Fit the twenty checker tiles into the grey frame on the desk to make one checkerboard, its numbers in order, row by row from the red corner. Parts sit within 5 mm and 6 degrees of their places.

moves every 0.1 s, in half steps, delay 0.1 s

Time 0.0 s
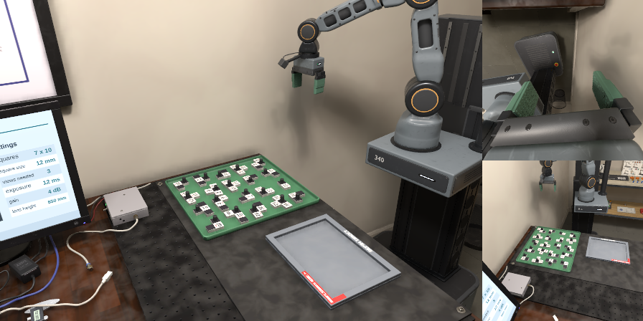C527 R554604585501600500440501580094e629524558

hold
B504500498
B516500492
B530500484
B543499477
B552499472
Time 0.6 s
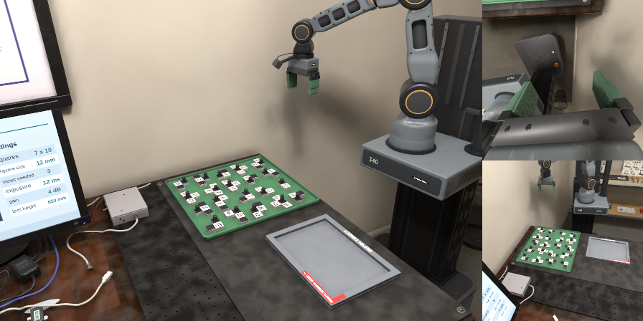C527 R547604583501600500443501582094e623524555

B557498471
B557498471
R501500502 B552499474
B544499479
B532499484
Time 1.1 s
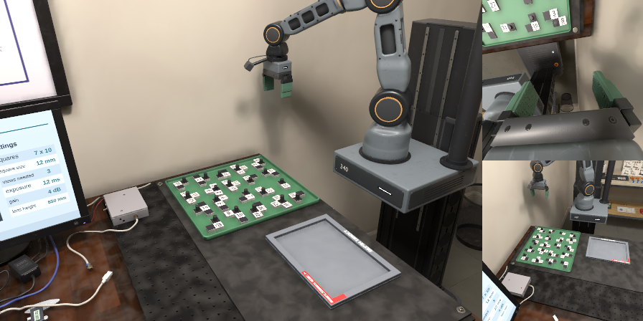C527 R524604577501600500453501588094e594524540

B518500491
hold
hold
hold
hold
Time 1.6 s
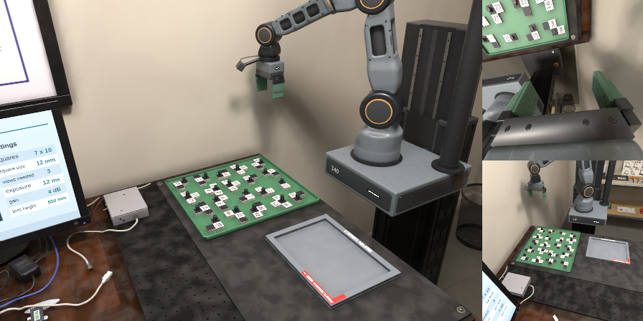C527 R521604577501600500454501589094e590524538

hold
hold
R492504490500510500460
R482512477500520500460
R467522462500532500460
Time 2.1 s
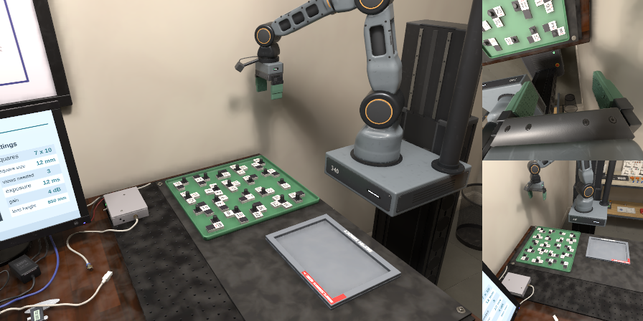C527 R519604575501600500459501591094e590524538

R455530447500542500500
R445540434500546500500
R437550426499548503460
R435560421499548503460
R435564421498546501460
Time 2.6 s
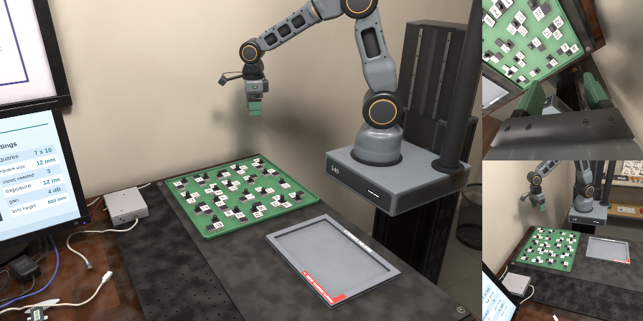C527 R505615559501600500499500600063e580526539

R435570421498546501468
R434574423498548501500
R433574421499548503500
R436572423499548503500
R440570427498548501500
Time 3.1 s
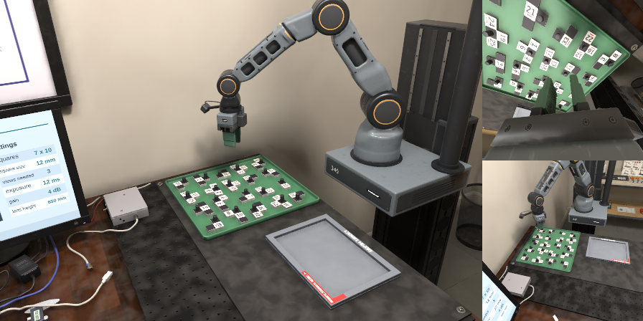C527 R487635538501600500542499591027e559536535

R444568432498546501500
R455562447499540503500
R467554462501534502500
R480546478500522500500
R489538489498510501500
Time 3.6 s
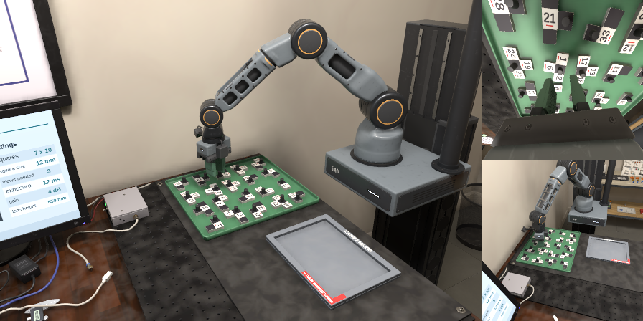C527 R474653523501600501573499568027e542551527

R497524497
R500512500
hold
hold
hold
hold
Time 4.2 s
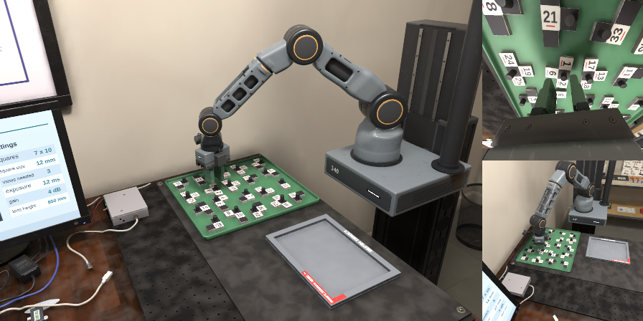C527 R474656523500600500574500567027e540553527

hold
R502518499
R503534501500500500474
R503534501
R500524500
R500514500
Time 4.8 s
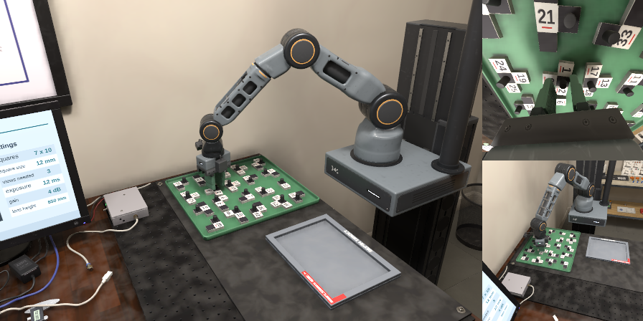C527 R474663523500600500574500567027e538557527

R500504500
hold
hold
hold
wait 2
R500486500
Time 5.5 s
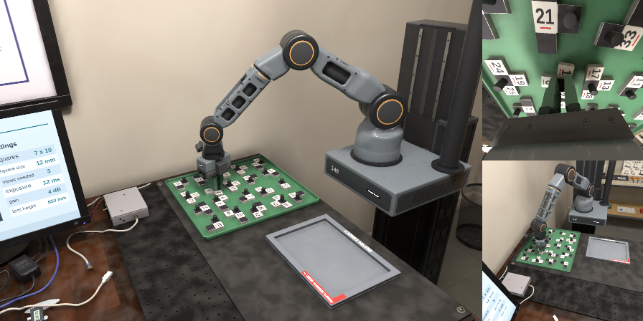C527 R474663523500600500574500567011e538557527

R500470500
R500454500
R501446497500498500500
R508450488500486500500
R516462476500472500500
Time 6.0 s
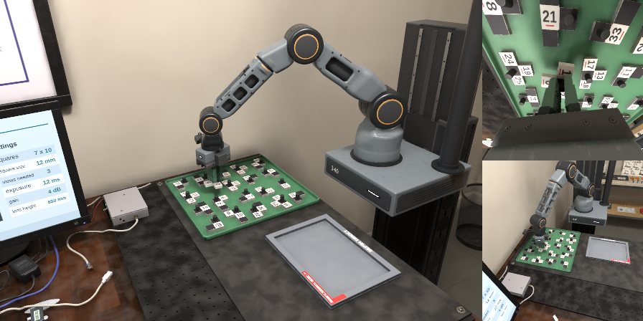C527 R474654523500600500574500567011e541552527

R526476459502454499500
R539484443502440499500
R548490426500432500500
R554494420500432500500
R555498417500432500500
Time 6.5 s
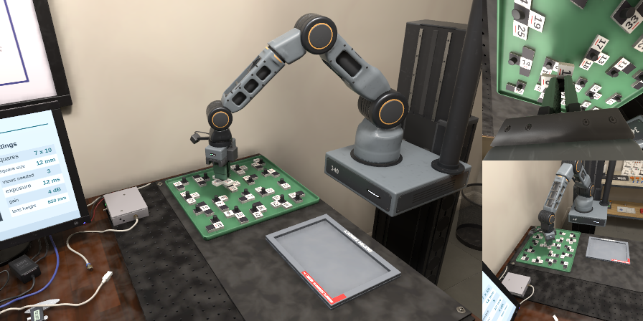C527 R482648510500600500536500593011e548545522

R556500414500432500500
R556500414500432500500
R556500414499432498500
R557500416499432498500
R557500416500432500500
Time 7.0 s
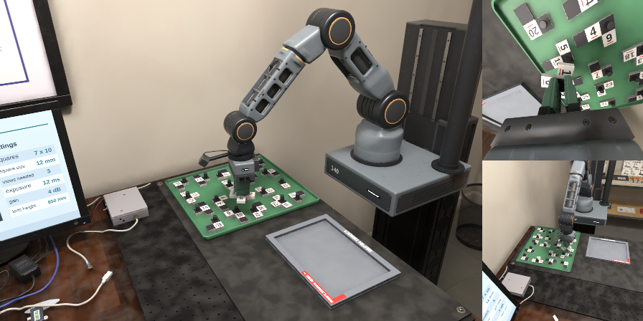C527 R497647486500600500471500596011e556541511

R556500414500432500500
R556500414500432500500
R555500417500432500500
R555500417500432500500
R556500414499432498500
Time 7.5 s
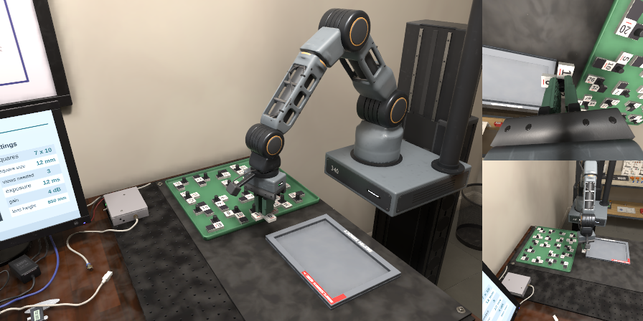C527 R512647462499600501419499558011e563541501

R556500414499432498500
R557500416500432500500
R555500417500432500500
R555500417500432500500
R555500417498432501500
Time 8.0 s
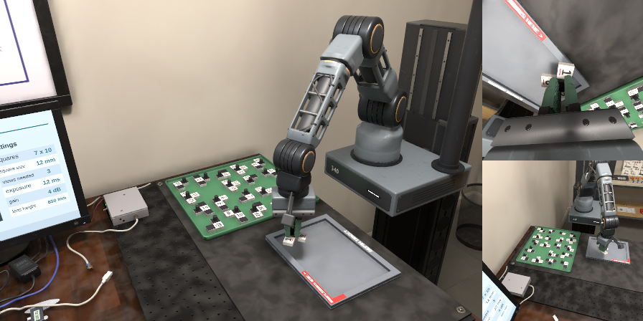C527 R527647439500600501400500496011e569544490

R554502420498430501500
R547508429500434500500
R537512444500442500500
R526514459499452498500
R516518476499470498500
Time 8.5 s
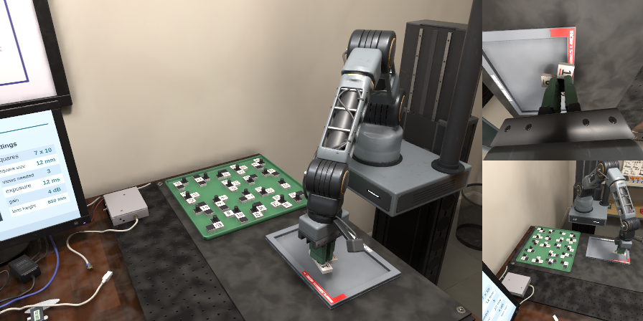C527 R539649418499600501421500438011e574551479

R508524488500486500500
R502532495
R500538500
R498528501
R500512500
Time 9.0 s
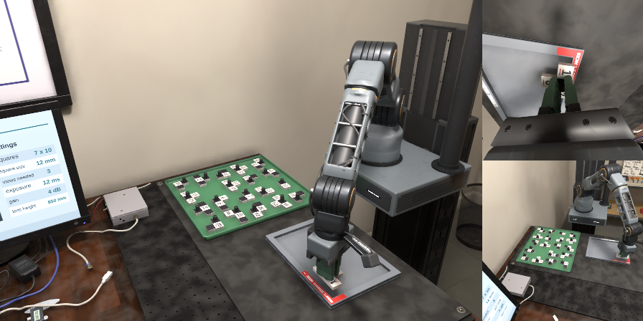C527 R542657415500600501431500427011e573556475

R500502500
hold
hold
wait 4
R501506502499498498500
R503512501
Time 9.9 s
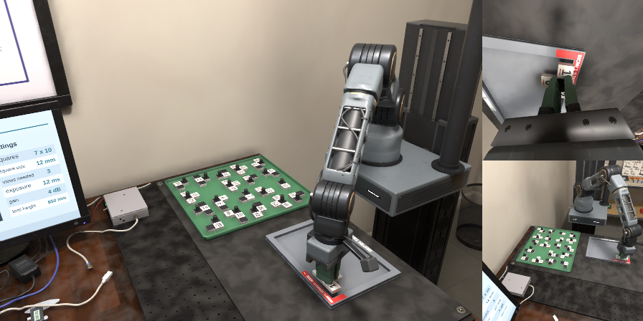C527 R542659415500600500431500427011e573557474

R501516502
R500516500
R499514498
R501510497500500500515
R501504497500500500508
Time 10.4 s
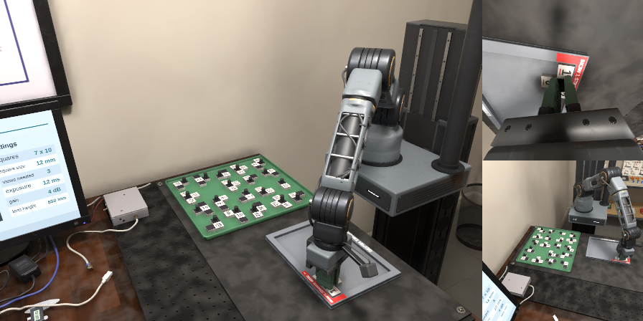C527 R542663415501600500432501427011e572559473

hold
hold
hold
hold
hold
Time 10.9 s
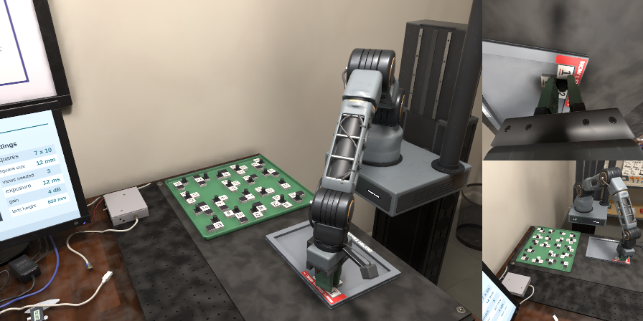C527 R542663414501600500432501427019e572559473

hold
R498488501
R498474501
R500470500
R499476503500500500507
R495476515
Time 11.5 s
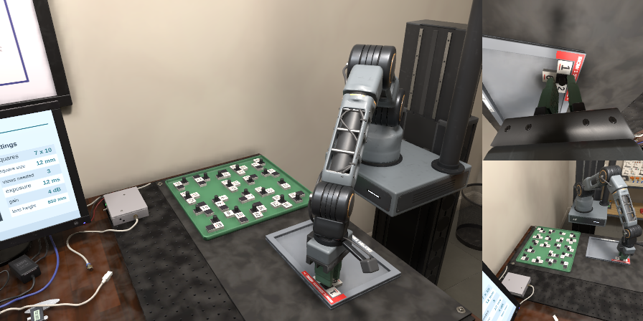C527 R542659414501600500432500427019e573557474

R489472532
R480476558
R470484579
R464490597
R460494609
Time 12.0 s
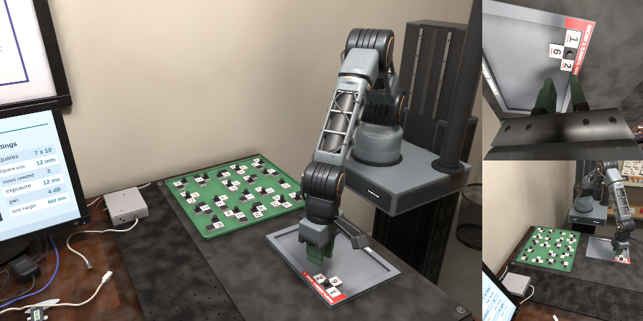C527 R537652429501600500432500427026e571546485

R458496614
R456500615503500501500
R458500614
R458500614
R457500617
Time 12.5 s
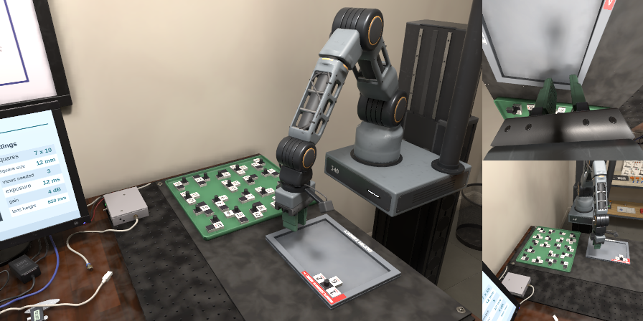C527 R527652457501600500432501427026e568539498

R458502614
R457500613501500502500
R458500614
R457500617
R456500615
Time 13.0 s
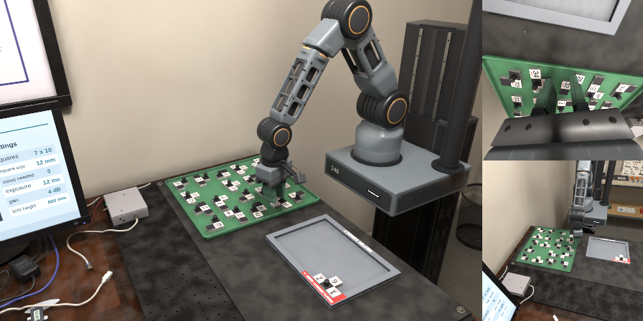C527 R517651489500600500432500427026e565535513

R456500613
R456500615503500501500
R460504609
R463508599
R469512578
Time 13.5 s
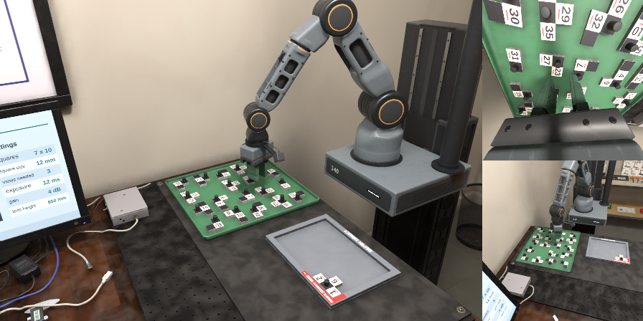C527 R506652523500600500432500427026e558536529

R476514557
R487520536
R492522516
R496518506
R498510501
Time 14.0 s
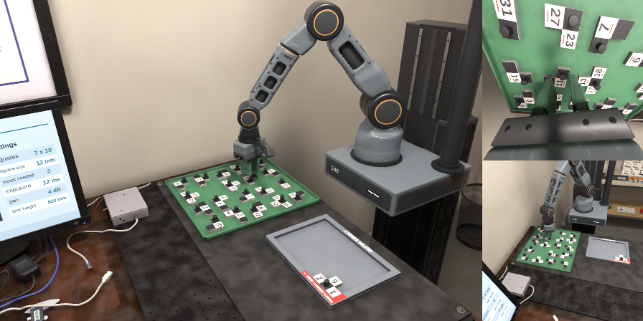C527 R502656534500600500432500427026e554539533

hold
R500500500
hold
hold
R502512499
R501524497500500500474
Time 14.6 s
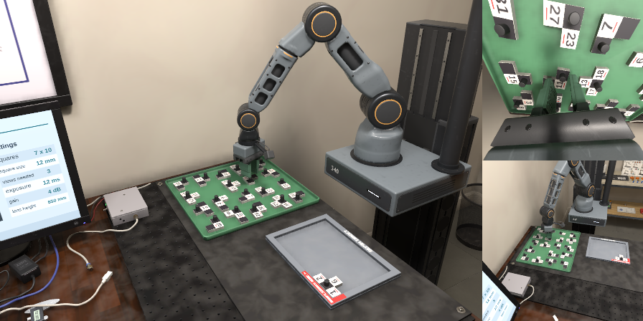C527 R502658534500600500432500427026e553540533

R501526497
R500518500
R501508502
R500502500
hold
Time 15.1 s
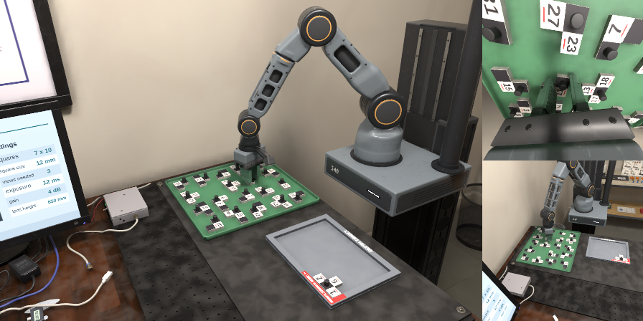C527 R502663534500600500432500427026e550542533

hold
hold
hold
hold
hold
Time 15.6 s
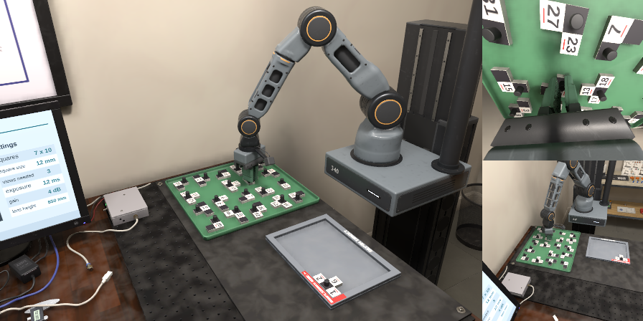C527 R502663534500600500432500427011e550542533

R500486500
R500472500
R500460500
R502456499500502500500
R508460488500514500500
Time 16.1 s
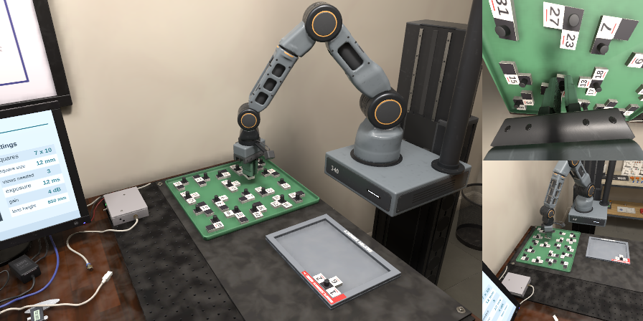C527 R502656534500600500432500427011e554540533

R515468472500530500500
R521476450500548500500
R531484433497564499500
R539492417497570499500
R544494406498572501500
